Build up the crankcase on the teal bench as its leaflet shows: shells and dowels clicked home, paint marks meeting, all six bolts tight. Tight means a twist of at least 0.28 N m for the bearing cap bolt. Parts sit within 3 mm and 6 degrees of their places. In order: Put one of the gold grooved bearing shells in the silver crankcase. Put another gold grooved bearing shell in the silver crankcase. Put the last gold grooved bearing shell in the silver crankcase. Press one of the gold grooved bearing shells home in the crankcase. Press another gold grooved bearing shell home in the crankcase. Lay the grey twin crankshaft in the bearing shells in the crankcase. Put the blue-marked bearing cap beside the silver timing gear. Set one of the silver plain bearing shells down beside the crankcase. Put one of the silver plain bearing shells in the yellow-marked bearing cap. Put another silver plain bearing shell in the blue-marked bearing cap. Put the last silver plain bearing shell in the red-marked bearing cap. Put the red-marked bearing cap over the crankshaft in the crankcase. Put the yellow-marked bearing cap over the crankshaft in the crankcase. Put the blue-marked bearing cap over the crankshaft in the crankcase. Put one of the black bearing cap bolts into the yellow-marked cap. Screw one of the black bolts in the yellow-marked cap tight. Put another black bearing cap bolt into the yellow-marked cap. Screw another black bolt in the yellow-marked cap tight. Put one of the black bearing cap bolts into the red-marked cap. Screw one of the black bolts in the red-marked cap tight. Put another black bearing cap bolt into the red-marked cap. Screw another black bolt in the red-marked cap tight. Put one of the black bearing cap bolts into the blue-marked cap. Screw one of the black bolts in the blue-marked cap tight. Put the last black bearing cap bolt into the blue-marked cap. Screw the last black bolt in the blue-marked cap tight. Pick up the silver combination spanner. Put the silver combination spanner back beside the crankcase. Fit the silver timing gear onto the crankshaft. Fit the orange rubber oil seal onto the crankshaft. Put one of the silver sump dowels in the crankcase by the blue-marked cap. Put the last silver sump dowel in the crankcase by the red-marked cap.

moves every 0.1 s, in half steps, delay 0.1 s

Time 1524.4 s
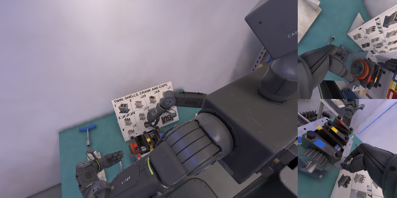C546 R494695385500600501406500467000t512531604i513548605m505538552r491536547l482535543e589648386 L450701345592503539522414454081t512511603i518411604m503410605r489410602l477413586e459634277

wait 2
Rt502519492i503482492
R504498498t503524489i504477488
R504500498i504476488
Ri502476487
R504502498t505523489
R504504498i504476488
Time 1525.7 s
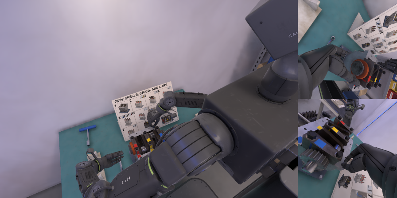C546 R494695385500600501406500467000t511532604i514548605m505538552r491536547l482535543e589648385 L450701345592503539522414454081t512511603i518411604m503410605r489410602l477413586e459635277

R504508500
R504508500
R504510500t506523490
R504510500
R504512500
hold
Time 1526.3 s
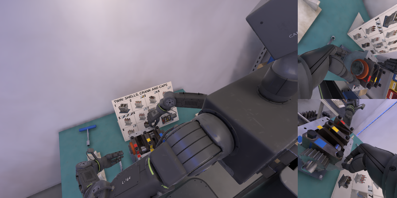C546 R494696385499600501406500467000t511532604i514548605m505538552r491536547l482535543e588649385 L450701345592503539522414454081t512511603i518411604m503410605r489410602l477413586e459635277

hold
Rt507524489i504477488
hold
hold
hold
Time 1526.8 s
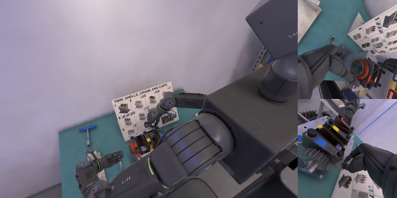C546 R494697385500600501406500467000t512531604i514547605m505538552r491536547l482535543e588649385 L450701345592503539522414454081t512511603i518411604m503410605r489410602l477413586e459635277

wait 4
R504502500
R504500500
R504496500
R504494500
hold
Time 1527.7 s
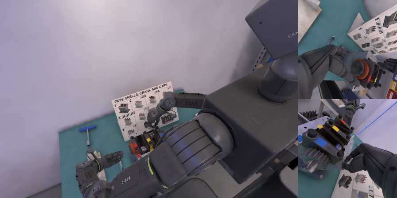C546 R494697385500600501406500467000t513531604i514547605m505538552r491536547l482535543e589649385 L450701345592503539522414454081t512511603i518411604m503410605r489410602l477413586e459635277

hold
hold
hold
hold
R504494498
R504492498
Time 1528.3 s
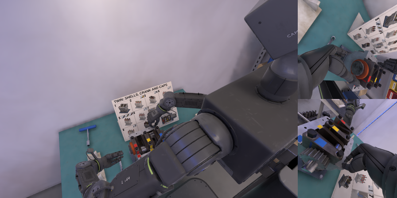C546 R494696385500600501406500467000t513531604i514547605m505538552r491536547l482535543e589649385 L449701345592503539522414454081t512511603i518411604m503410605r489410602l477413586e459634277

hold
hold
R502494500
hold
hold
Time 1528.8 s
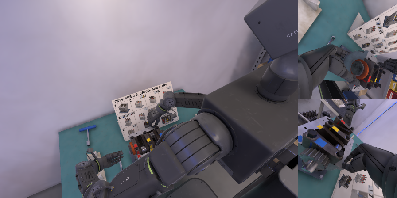C546 R494696385500600501406500467000t513531604i514547605m505538552r491536547l482535543e589649385 L449701346592503539522414454081t512511603i518411604m503410605r489410602l477413586e459634277

hold
hold
hold
hold
R504494498
hold
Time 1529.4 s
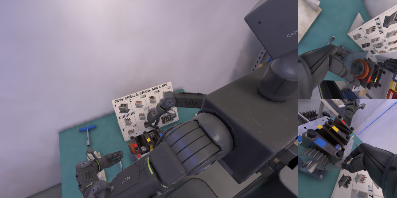C546 R494696385500600501406500467000t514531604i514547605m505538552r491536547l482535543e589649385 L450701345592503539522414454081t512511603i518411604m503410605r489410602l477413586e459634277

Rt503514495i502487495 L502496498t500493501i500505501m500505500r500506500l500504502
R504498498t500501500i500499500 L500494496498500504500t500488501i500511501m500511500r500511500l500509504
Rt500499500i500501500 L496492492498500506500t500487501i500513501m500512500r500512500l500510505
Rt500499500i500501500 L492488488496500508500i500512500m500512500r500512500l500512502
R504490500t501499499i500501499 L486486484496500510500i500512500m500512500r500513500l500512501
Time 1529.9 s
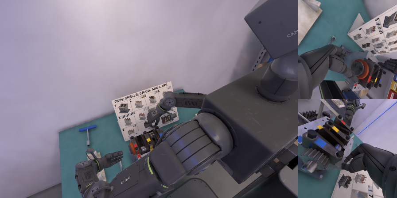C546 R494696385500600501406500467001t513529605i513549606m505538552r491536547l482535543e589649385 L449700345592505539523414455067t512500606i517421605m503420605r489420602l477423591e459634276

R504474500t501498499i500502499 L484484484494500512500t500496499i500511500m500512500r500512500l500510500
R508450502t500492500i499508500m500500502r500499502l500500501 L483484482494500512500t500491500i500510500m500512500r500511500l500504500
R520426505i499509500m500499506r500498505l501498504 L483484482494500512500t500490500i500505500m500505500r500505500l500503500
R542422513i499505500m500499504r500500504l500499503e537478545 L483484482496500512500t500491500i500504500m500504500r500504500l500501500
R571440522498502500500t499498500i500501500m500499506r500500502l500499504 L484484484496500512500t501499500i500504500m500502500
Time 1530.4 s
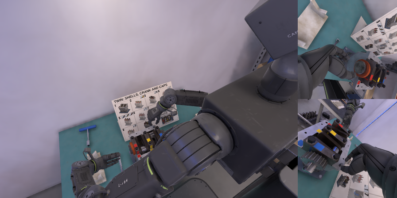C546 R494691385500600501406500467009t514524604i513554605m505538553r491535548l482535543e590648387 L446698342592513538529414458041t512491605i517437606m504437605r489436602l477436592e457629271

R595466531r500500502l500499503 L486484484494500512500t501488498i500509499m500506499
R609484535m500500504 L486484484494500512500t500497500i501500500m500501500
R615494535498502498500l501499502 L486484484494500512500t500498500i500497500m500499500
R617502533m500500502r500500502 L488486484496500510500
R617510529498504498500 L490488486496500508500
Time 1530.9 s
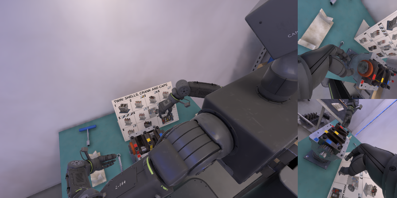C546 R510681391499600501405499468013t513521604i513558605m506536561r491534553l482533549e607645394 L442696339590522538537416461027t513481604i518442605m504441605r489439602l477437592e455624268

R619518520498504500500r500500502 L492492490498500506500
R619526516500506500500 L494494494498500504500
R616532511500506500500 L498496496
R616534509500506498500
R614536505500506498500
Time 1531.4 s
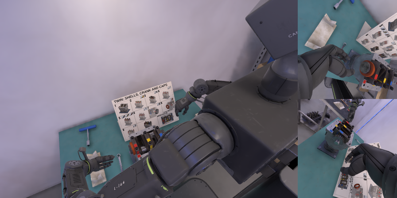C546 R533684396499600500404499471013t513521604i513557605m506536562r491534555l482532550e631641393 L439694337589527537541417463030t513482605i517439605m504439605r489439602l477437592e454622266

R614536505500506498500
R614536507500506500500
R614536507498506500500
R614536507498506500500
R614538507500506498500
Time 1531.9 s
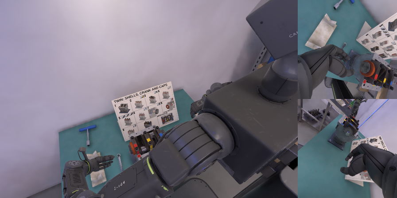C546 R559693397499600500403500476013t513521604i513557605m506536562r491534555l482532550e651631389 L439694337589527537541417463030t513482605i517439605m504439605r489439602l477437592e454622266

R614540507500506498500
R608546507500506500500
R600556507500506500500
R590572507500506500500
R578586506500506498500
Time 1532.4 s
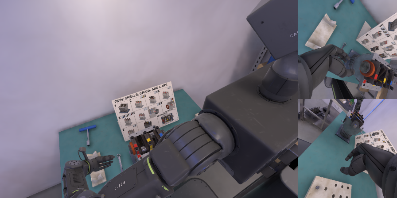C546 R581702399499600499402499480013t513521604i513557605m506536562r491534555l482532550e663618386 L439694337589527537541417463030t513482605i517439605m504439605r489439602l477437592e454622266

R566590504500506498500
R554586502
R544574503502504500500
R534560501
R524546501
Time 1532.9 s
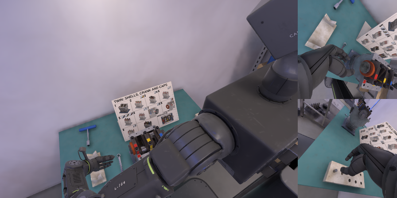C546 R594719400500600499401500484013t513521604i513557605m506536562r491534555l482532550e663623381 L439694337589527537541417463030t513482605i517439605m504439605r489439602l477437592e454622266

R514538500
R506530500
R502528500
R502524498
R502522500
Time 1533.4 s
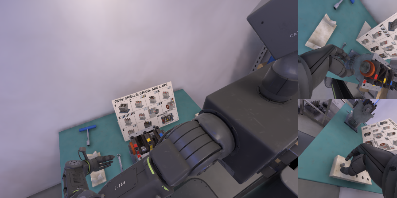C546 R597727401500600499401500484013t513521604i513557605m506536562r491534555l482532550e660629378 L439694337589527537541417463030t513482605i517439605m504439605r489439602l477437592e454622266

R502518498
R502514500
hold
hold
hold
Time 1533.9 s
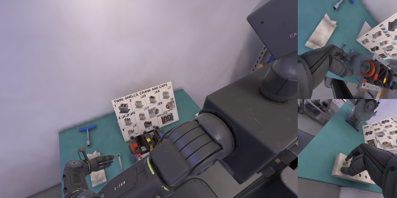C546 R597731401500600500401500484013t513521604i513557605m506536562r491534555l482532550e658632377 L439694337589527537541417463030t513482605i517439605m504439605r489439602l477437592e454622266

R500500498
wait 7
R500498502t500502500i500499500
R498496504t500505500i500496500
Rt500505500
Rt500505500i500496500
